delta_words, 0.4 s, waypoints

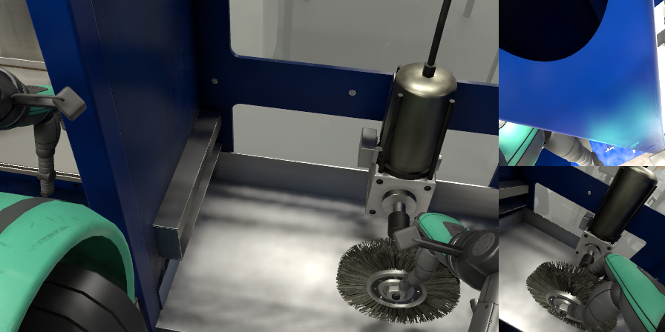R 222 659 462, -25 96 9, 14 -6 99, 25, tips 16 18 125, 20 59 126, 5 58 125, -13 57 121, -27 55 109. L -247 514 537, 0 100 0, -20 0 -98, 96, tips 15 12 123, 21 -106 124, 4 -106 125, -13 -107 122, -28 -104 102. Camera 850, 0 70 71, 100 0 0

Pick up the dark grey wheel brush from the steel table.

R left 2 up 2 tipaway 0 close 15t502538487i500480492m500494497r501498499l500500500 L away 1
